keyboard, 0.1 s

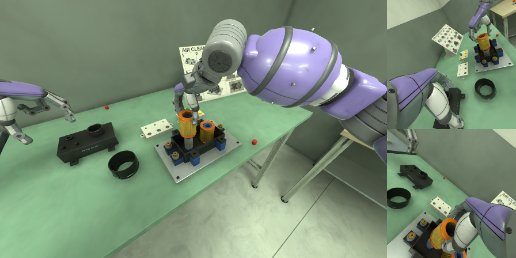R -20 250 348, 1 100 0, -63 1 78, 49, tips 15 13 124, 24 76 125, 6 77 125, -10 42 56. L -351 216 254, 0 100 0, -43 0 -90, 75, tips 15 -2 124, 24 -91 125, 6 -92 126, -10 -40 66. Base. Head 0 41. Camera 1268, 0 66 75, 100 0 0

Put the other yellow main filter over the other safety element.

R> f11 x15
